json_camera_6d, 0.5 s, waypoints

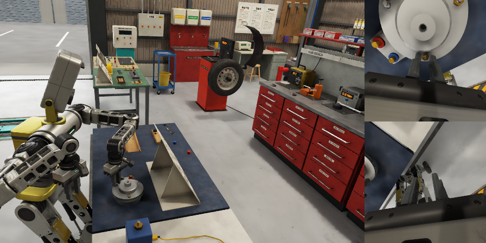R -399 264 950, -6 91 41, -39 35 -85, 29. L -323 300 1270, -7 91 41, -50 33 -80, 18. Base. Camera 886, 6 -91 -41
{"right": {"position": [-0.399, 0.264, 0.950], "rotation": [0.919, 0.213, -0.331, -0.389, 0.354, -0.850], "gripper": 0.029}, "left": {"position": [-0.323, 0.300, 1.270], "rotation": [0.862, 0.259, -0.436, -0.503, 0.325, -0.801], "gripper": 0.018}, "base": [0.000, 0.000, 0.000]}

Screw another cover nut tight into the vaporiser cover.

{"right": {"position": [-0.399, 0.264, 0.950], "rotation": [0.919, 0.213, -0.331, -0.389, 0.354, -0.851], "gripper": 0.029}, "left": {"position": [-0.324, 0.300, 1.270], "rotation": [0.962, -0.051, 0.267, 0.264, 0.414, -0.871], "gripper": 0.018}, "base": [0.000, 0.000, 0.000]}
